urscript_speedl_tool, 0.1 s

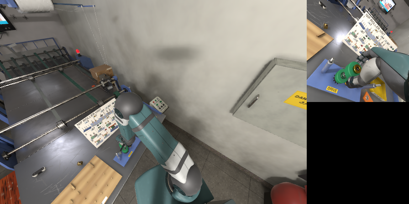R -249 814 363, 0 100 0, -79 0 62, 48, tips 15 14 124, 24 77 125, 6 77 125. Base. Camera 993, 0 69 72, 100 0 0

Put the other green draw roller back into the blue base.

speedl(in_tool([0.001, -0.002, 0.111, 0.00, 0.00, 0.00]), a=5)
rq_move(166)
set_thumb([0.000, 0.000, 0.000])
set_index([0.000, 0.000, 0.000])
set_middle([0.000, 0.000, 0.000])
set_base([0.000, 0.000, 0.00])
